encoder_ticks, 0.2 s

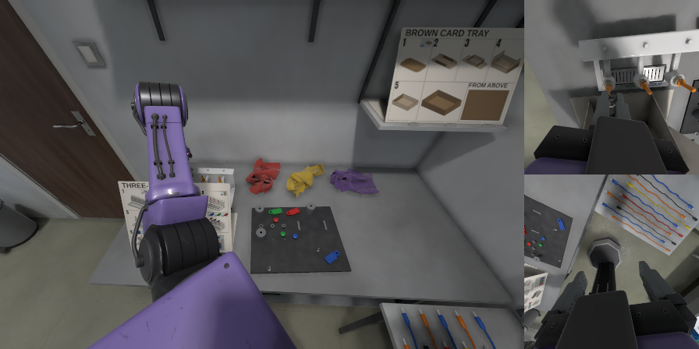R joints 168 33 40 112 -3 -99 76, 392 -161 493, 0 0 -100, 0 -100 0, 94. L joints 148 54 -66 74 31 -57 -36, 184 763 192, 0 0 -100, 58 -82 0, 13. Torso joints 824. Base. Head 53 45. Camera 98 66 783, 42 56 -71, 80 -60 0
3958,2426,2505,3323,2012,926,2907,94,3736,2657,1297,2888,2397,1404,1639,13,824,0,0,2048,2653,2563

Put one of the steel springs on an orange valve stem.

3958,2426,2505,3324,2011,926,2907,94,3741,2671,1286,2880,2400,1405,1632,7,824,0,0,2048,2653,2564
